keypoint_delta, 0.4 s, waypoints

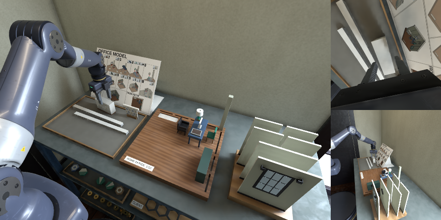R -318 568 754, 0 100 0, 52 0 86, 52. Base. Camera 660, 1 65 76, 100 -1 0

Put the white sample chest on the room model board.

R499527501500500500500500500 B500500500
